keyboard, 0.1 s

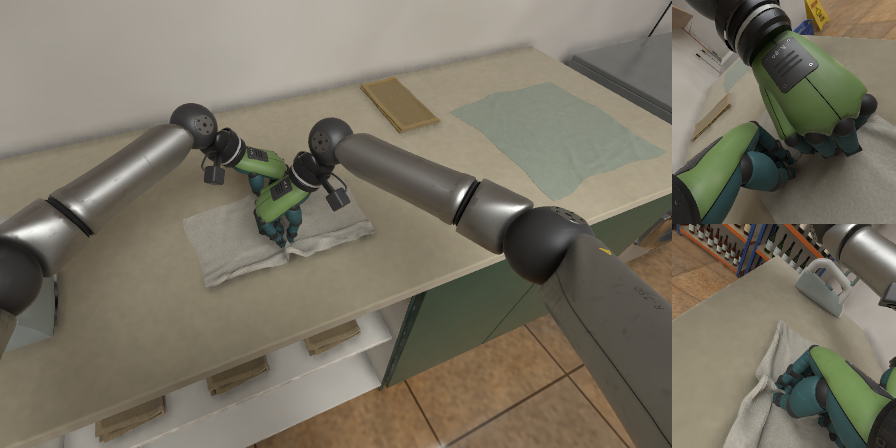R -102 531 405, 0 100 0, -96 0 -28, 0, tips 14 35 125, 21 50 125, 4 50 126, -13 47 122, -27 49 110. L -130 530 503, 0 100 0, -96 0 -29, 0, tips 16 -37 126, 22 -51 126, 3 -50 126, -13 -47 122, -28 -49 109. Camera 547, 0 77 64, 100 0 0

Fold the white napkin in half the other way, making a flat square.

R> a1 r9 thumb 3 13 -9 index -1 -7 -4 middle 0 -4 -2 L> r9
